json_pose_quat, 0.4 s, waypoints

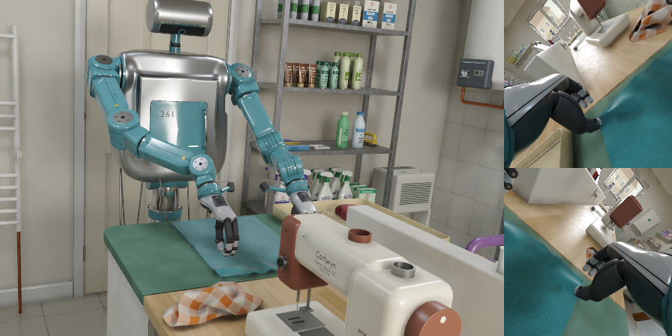R 657 -37 922, 17 1 -99, 98 5 17, 36, tips 15 21 125, 21 72 125, 4 72 126. L 657 197 919, 17 0 -99, -99 -1 -17, 36, tips 15 -21 124, 21 -72 125, 4 -72 125. Base. Camera 1829 -558 1417, -88 43 -21, 43 90 7
{"right": {"position": [0.657, -0.037, 0.922], "rotation": [0.058, 0.686, 0.722, 0.061], "gripper": 0.036, "thumb": [0.015, 0.021, 0.125], "index": [0.021, 0.072, 0.125], "middle": [0.004, 0.072, 0.126]}, "left": {"position": [0.657, 0.197, 0.919], "rotation": [0.061, -0.709, 0.700, -0.060], "gripper": 0.036, "thumb": [0.015, -0.021, 0.124], "index": [0.021, -0.072, 0.125], "middle": [0.004, -0.072, 0.125]}, "base": [0.000, 0.000, 0.000]}

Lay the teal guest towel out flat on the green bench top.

{"right": {"position": [0.655, -0.037, 0.930], "thumb": [0.015, 0.020, 0.125]}, "left": {"position": [0.655, 0.198, 0.927], "rotation": [0.062, -0.710, 0.699, -0.060], "middle": [0.004, -0.073, 0.125]}}
